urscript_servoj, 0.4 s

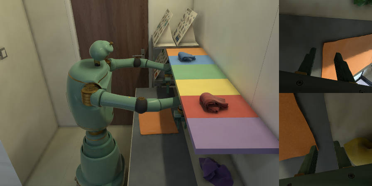R joints 95 19 -96 47 122 -99 -32, 648 -208 892, 0 0 -100, 100 0 0, 35. L joints 89 41 -87 59 147 -90 30, 600 243 908, -5 -57 -82, -13 -81 57, 40. Torso joints 286. Base. Camera 414 -1299 1767, -3 87 -49, 100 2 -3
servoj([1.6628, 0.3356, -1.6731, 0.8274, 2.1333, -1.7201, -0.5526]) # right
rq_move(174) # right
servoj([1.5544, 0.7151, -1.5255, 1.0342, 2.5698, -1.5784, 0.5257]) # left
rq_move(163) # left
set_torso([0.286])
set_base([0.000, 0.000, 0.0000])

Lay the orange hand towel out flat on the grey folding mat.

servoj([1.6980, 0.4013, -1.7299, 0.9707, 2.0902, -1.6222, -0.5142]) # right
rq_move(148) # right
servoj([1.5977, 0.7718, -1.5709, 1.1642, 2.4886, -1.4946, 0.4974]) # left
rq_move(138) # left
